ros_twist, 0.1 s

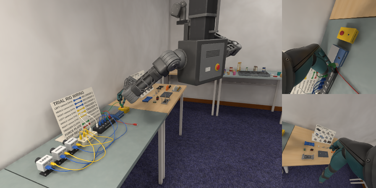R 399 -352 552, 0 0 -100, 100 0 0, 96, tips 15 -12 123, 21 106 124, 4 106 125, -13 107 122. L 560 307 139, -29 38 -88, -95 -22 22, 4, tips 18 -33 125, 16 -59 125, 7 -45 63, -10 -43 56. Base. Camera -694 1004 681, 77 -56 -30, -60 -80 -4

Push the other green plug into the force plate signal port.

right_twist: {linear: {x: 0.000, y: 0.000, z: 0.000}, angular: {x: 0.00, y: 0.00, z: 0.00}}
right_gripper: {position: 0.096}
right_thumb: {thumb_x: 0.000, thumb_y: 0.000, thumb_z: 0.000}
right_index: {index_x: 0.000, index_y: 0.000, index_z: 0.000}
right_middle: {middle_x: 0.000, middle_y: 0.000, middle_z: 0.000}
right_ring: {ring_x: 0.000, ring_y: 0.000, ring_z: 0.000}
left_twist: {linear: {x: 0.054, y: 0.015, z: -0.021}, angular: {x: 0.57, y: -0.05, z: 0.37}}
left_gripper: {position: 0.000}
left_thumb: {thumb_x: 0.010, thumb_y: -0.018, thumb_z: 0.000}
left_index: {index_x: 0.010, index_y: 0.019, index_z: -0.002}
left_middle: {middle_x: 0.000, middle_y: 0.000, middle_z: 0.000}
left_ring: {ring_x: 0.000, ring_y: 0.000, ring_z: 0.000}
cmd_vel: {linear: {x: 0.000, y: 0.000}, angular: {z: 0.00}}
